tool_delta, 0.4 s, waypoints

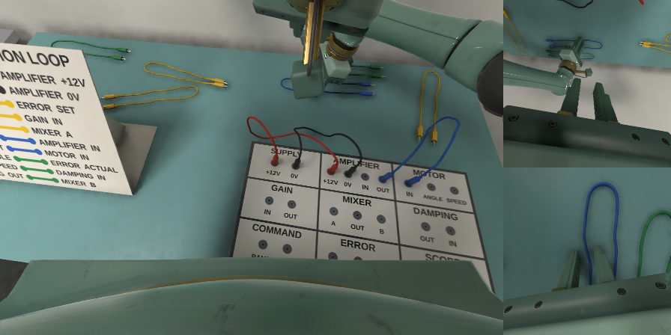R 178 485 460, -21 98 -1, -7 0 100, 22. L 78 191 283, 21 79 58, -94 0 34, 21. Base. Head 0 66. Camera 499, 0 91 40, 100 0 0

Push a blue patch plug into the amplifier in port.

R500500502500500500478 L500500501 B500500500
